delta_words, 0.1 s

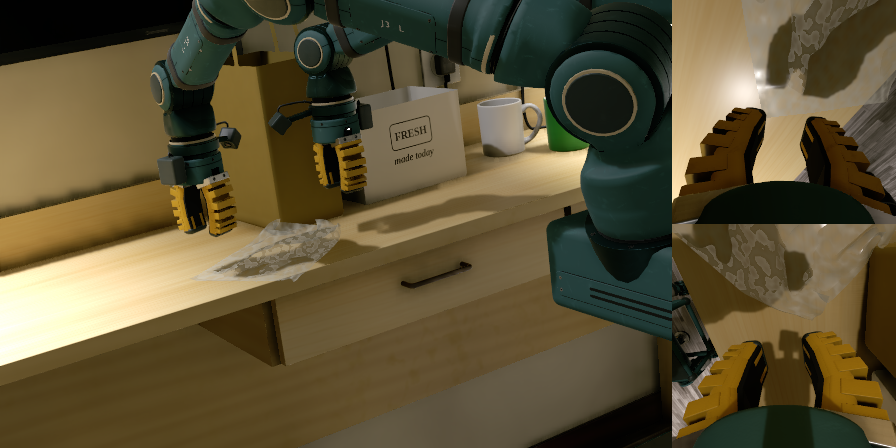R -41 362 1614, -1 100 0, -51 0 86, 32. L -231 369 1489, 0 100 0, 78 0 -63, 32. Camera 444, -4 26 97, 99 14 0

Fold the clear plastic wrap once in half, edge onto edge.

R right 0 close 2 L right 0 close 2
